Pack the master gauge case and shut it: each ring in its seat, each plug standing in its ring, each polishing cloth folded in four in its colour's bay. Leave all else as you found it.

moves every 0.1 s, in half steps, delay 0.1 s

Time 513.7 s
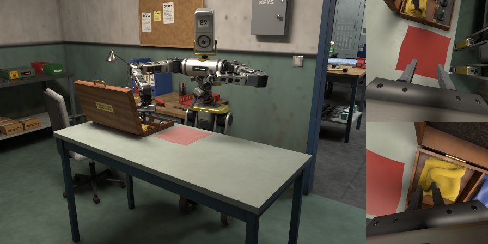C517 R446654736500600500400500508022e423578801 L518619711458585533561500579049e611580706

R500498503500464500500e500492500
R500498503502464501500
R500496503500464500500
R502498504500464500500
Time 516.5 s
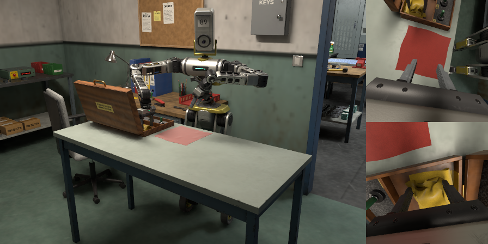C517 R444662737499600500438500421073e423580801 L518619711458585533561500579049e612580706

R498514499
R498510499
hold
hold
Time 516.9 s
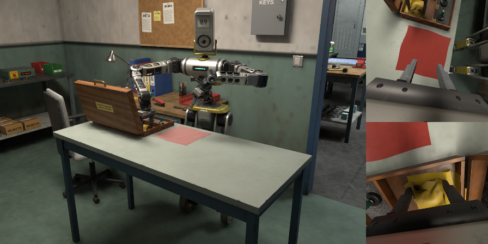C517 R444664737499600500438500421074e423582800 L518619711458585533561500579049e612580706

hold
R500502500
R500504500
R500506500
R500506500
R500506500
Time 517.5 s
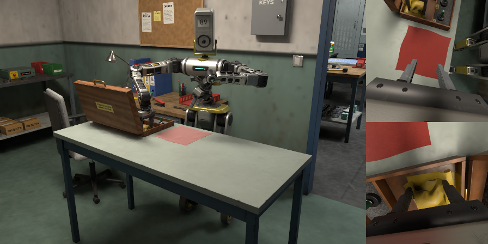C517 R444665737499600500438500421074e423582800 L518619711458585533561500579049e612580706

hold
R502506501501502498500
hold
R500504500500500500500
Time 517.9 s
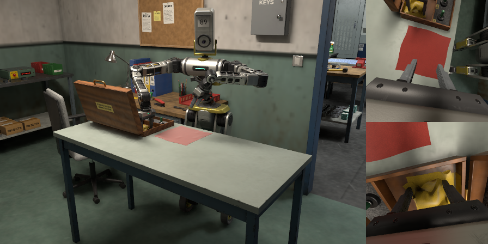C517 R444665737500600501438500422074e423582800 L518619711458585533561500579049e612580706

hold
hold
R502504501500500500503
R503504503
R503504505500500500506
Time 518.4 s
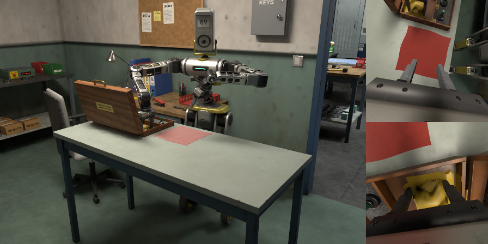C517 R444665737499600500438500422076e423582800 L518619711458585533561500579049e612580706

R503504505
R503506505501500498504
hold
R503504505500500500504
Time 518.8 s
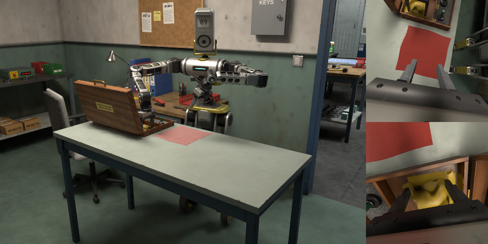C517 R444665738500600500438500422085e423582801 L518619711458585533561500579049e612580706

hold
R503506505501500498504
R505506507
R503504508501500498504
